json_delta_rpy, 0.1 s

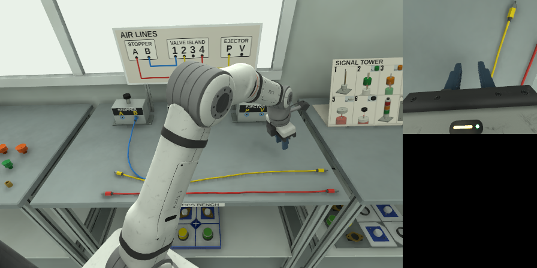R 651 -158 89, 23 -19 -96, -66 -75 -1, 30. Base. Camera -14 -224 648, 65 41 -64, 51 -86 -4

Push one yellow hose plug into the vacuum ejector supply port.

{"arm": {"position": {"x": 1.5, "y": -22.1, "z": -1.4}, "rotation": {"roll": 0.2, "pitch": 0.0, "yaw": -3.4}}}
